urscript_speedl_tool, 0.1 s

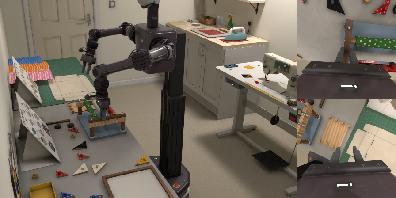R -448 785 2221, -25 91 -34, -79 0 61, 40. L -252 867 1673, 0 100 0, -41 0 91, 17. Base. Camera 997, 1 41 91, 100 -1 0

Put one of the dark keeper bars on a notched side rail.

speedl(in_tool([0.000, 0.000, 0.000, 0.00, 0.00, 0.00]), a=5) # right
rq_move(163) # right
speedl(in_tool([0.022, 0.011, 0.003, 0.00, 0.00, 0.00]), a=5) # left
rq_move(255) # left
set_base([0.000, 0.000, 0.00])
